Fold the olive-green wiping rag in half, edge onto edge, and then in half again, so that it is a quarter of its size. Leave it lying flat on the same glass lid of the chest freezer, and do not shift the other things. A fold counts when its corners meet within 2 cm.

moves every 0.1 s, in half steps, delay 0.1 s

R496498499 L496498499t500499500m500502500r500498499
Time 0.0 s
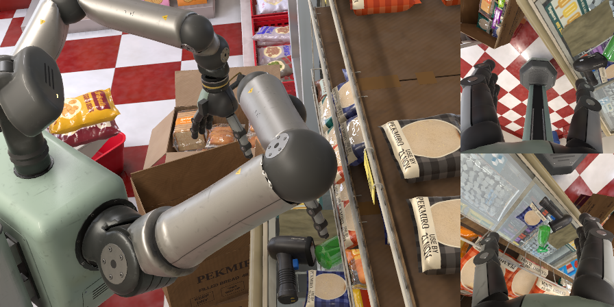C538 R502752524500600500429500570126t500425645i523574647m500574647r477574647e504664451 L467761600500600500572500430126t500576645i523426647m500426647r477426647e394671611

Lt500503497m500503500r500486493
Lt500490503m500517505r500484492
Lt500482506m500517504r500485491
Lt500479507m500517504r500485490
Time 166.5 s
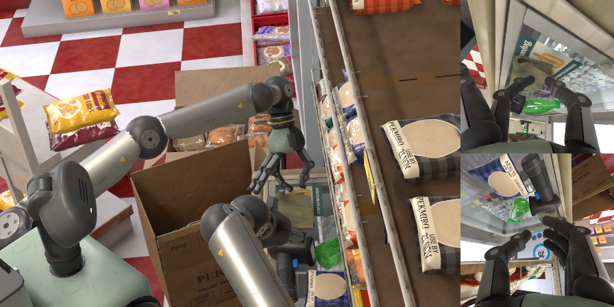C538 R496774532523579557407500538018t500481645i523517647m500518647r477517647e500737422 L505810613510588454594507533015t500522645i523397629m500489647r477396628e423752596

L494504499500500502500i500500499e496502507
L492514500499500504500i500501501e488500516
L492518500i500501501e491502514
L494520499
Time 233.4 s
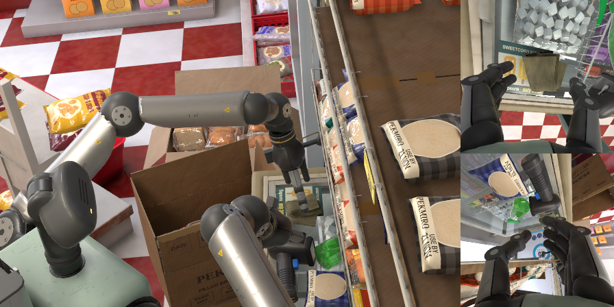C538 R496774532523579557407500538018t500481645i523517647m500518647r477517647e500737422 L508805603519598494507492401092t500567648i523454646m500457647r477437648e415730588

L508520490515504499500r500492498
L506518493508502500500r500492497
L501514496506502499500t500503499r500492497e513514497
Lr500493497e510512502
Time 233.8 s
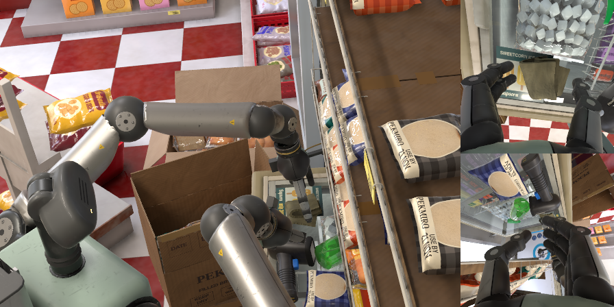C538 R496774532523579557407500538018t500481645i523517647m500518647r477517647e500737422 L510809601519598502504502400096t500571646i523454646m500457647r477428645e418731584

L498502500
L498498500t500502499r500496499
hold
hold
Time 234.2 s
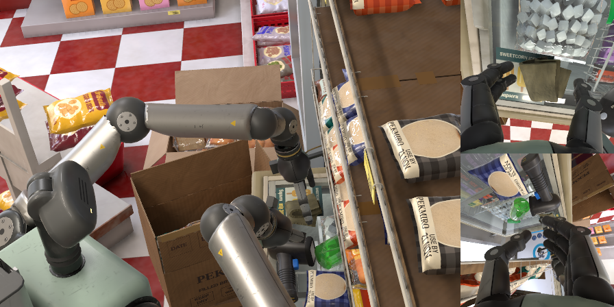C538 R496774532523579557407500538018t500481645i523517647m500518647r477517647e500737422 L511810601519598503504503400098t500573646i523454646m500457647r477422643e418732585

L496504499t500501500r500497499
L497512497
L497516497r500497499
L497516497t500501500r500497499
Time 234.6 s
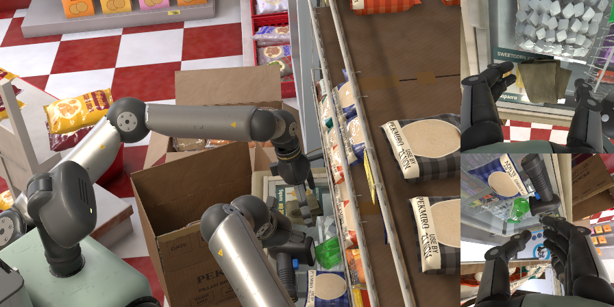C538 R496774532523579557407500538018t500481645i523517647m500518647r477517647e500737422 L511812600519598503504503400100t500575645i523454646m500457647r477419642e418732585

L495514497t500502499
L495510497r500498499
Lr500498499
L498500502r500498499
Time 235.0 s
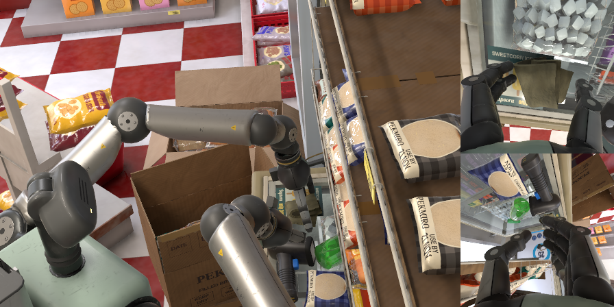C538 R496774532523579557407500538018t500481645i523517647m500518647r477517647e500737422 L510815600519598503504503400101t500576645i523454646m500457647r477416641e418733586

L498498502t500501500
Lr500498499
hold
Lt500501500
Lr500499500
L498498502r500499500
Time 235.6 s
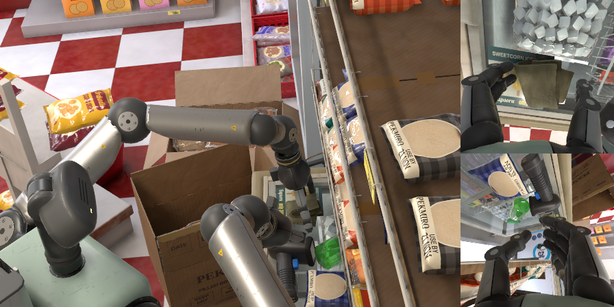C538 R496774532523579557407500538018t500481645i523517647m500518647r477517647e500737422 L510815600519598503504503400103t500578644i523454646m500457647r477414640e418733586

Lr500499500
Lr500498499
Lr500498499
hold
Lt500502498
Lt500504497
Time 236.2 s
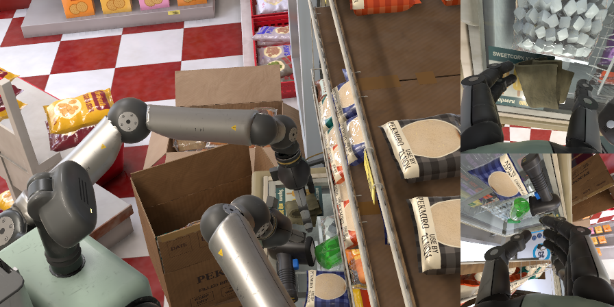C538 R496774532523579557407500538018t500481645i523517647m500518647r477517647e500737422 L510815600519598503504503400104t500578644i523454646m500457647r477411639e418733586

hold
Lt500504497
Lt500500499
Lt500498501
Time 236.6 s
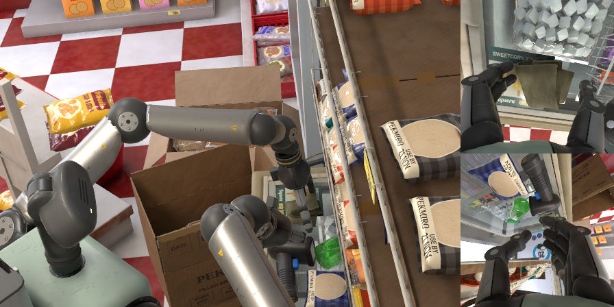C538 R496774532523579557407500538018t500481645i523517647m500518647r477517647e500737422 L510815600519598503504503400107t500582642i523454646m500457647r477411639e418733586

Lt500496501
Lt500495502
hold
Lt500496501
Lt500496501
Lt500496501
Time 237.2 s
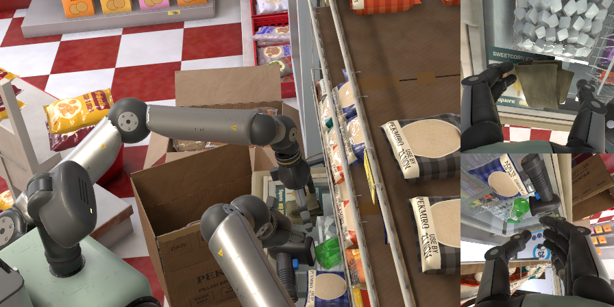C538 R496774532523579557407500538018t500481645i523517647m500518647r477517647e500737422 L510815600519598503504503400102t500577643i523454646m500457647r477411639e418733586

Lt500496501
Lt500495501
L496500499t500495501
L496502499t500495501
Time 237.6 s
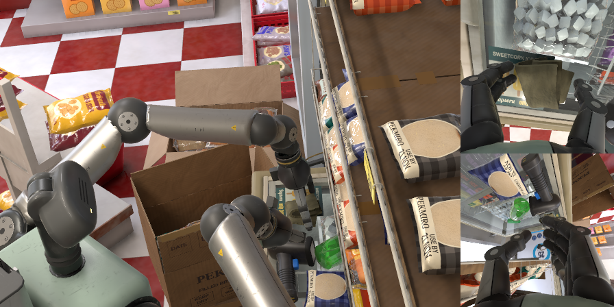C538 R496774532523579557407500538018t500481645i523517647m500518647r477517647e500737422 L510815600519598503504503400097t500572644i523454646m500457647r477411639e418733586

Lt500495501
Lt500495501
Lt500495500
Lt500495500
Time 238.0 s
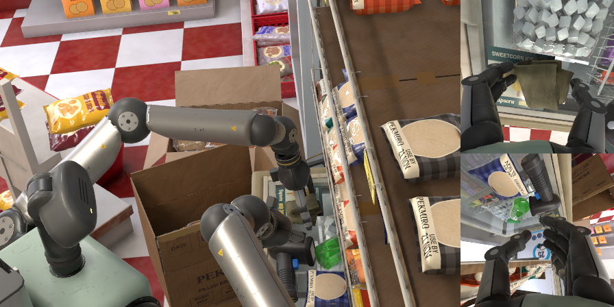C538 R496774532523579557407500538018t500481645i523517647m500518647r477517647e500737422 L510815600519598503504503400091t500566646i523454646m500457647r477411639e418733586

Lt500495500
Lt500494500
Lt500493501
Lt500493501
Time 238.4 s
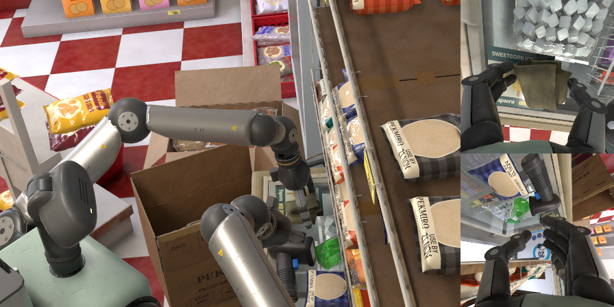C538 R496774532523579557407500538018t500481645i523517647m500518647r477517647e500737422 L510815600519598503504503400086t500561646i523454646m500457647r477411639e418733586

Lt500493500
Lt500494500
Lt500495499
Lt500495499
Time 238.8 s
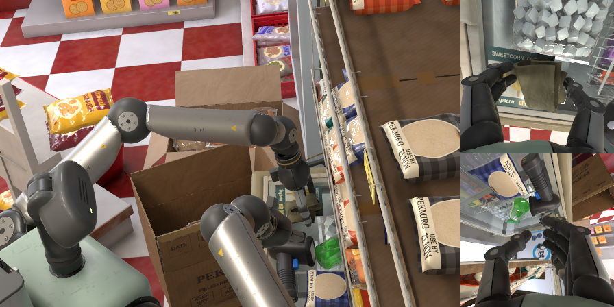C538 R496774532523579557407500538018t500481645i523517647m500518647r477517647e500737422 L510815600519598503504503400078t500553646i523454646m500457647r477411639e418733586

Lt500495499
hold
hold
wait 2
L498490500
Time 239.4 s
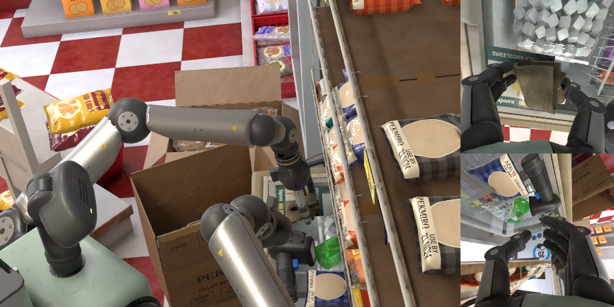C538 R496774532523579557407500538018t500481645i523517647m500518647r477517647e500737422 L510815600519598503504503400073t500548645i523454646m500457647r477411639e418733586

L498482500
L498474500502500500500
L499470496504500499500
L503470488507500497500
